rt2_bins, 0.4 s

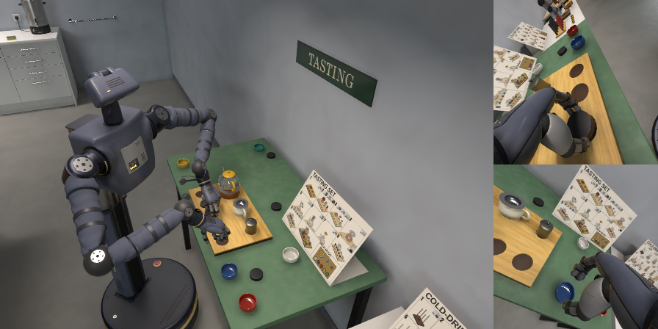R 502 -67 174, 0 0 -100, 77 64 0, 44, tips 15 17 124, 24 76 125, 6 76 125, -10 40 66, -21 39 59. L 337 186 52, 0 -1 -100, -86 51 0, 48, tips 15 -14 124, 24 -76 126, 6 -77 125, -10 -42 56, -22 -41 51. Base. Camera 994 -901 1186, -32 76 -56, 92 39 0

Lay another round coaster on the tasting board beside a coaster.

0 128 128 128 128 128 128 138 128 128 128 128 128 128 128 128 128 128 128 128 128 128 128 128 129 120 128 128 128 166 128 128 128 128 128 128 128 128 128 128 128 128 128 128 128 128 128 128
